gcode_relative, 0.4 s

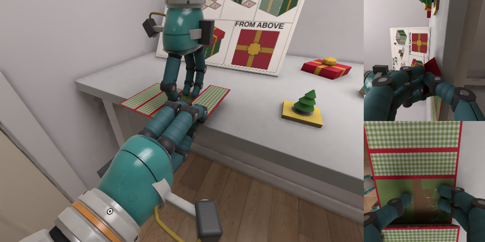R 465 46 17, 1 0 -100, 93 -37 1, 40, tips 0 -29 145, 12 28 146, -12 28 146. L 370 20 30, 93 -38 0, 0 1 -100, 0, tips 0 6 145, 12 -7 146, -12 -7 147. Base. Head 8 38. Camera 187 12 170, 78 11 -62, 14 -99 0

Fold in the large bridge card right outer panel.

T1 G91 G1 X0.0 Y0.0 Z0.0 A0.0 B0.0 C0.0 S40.6
T1 M100 (index) 0.0 0.0 1.1
T2 G91 G1 X2.1 Y3.7 Z-3.3
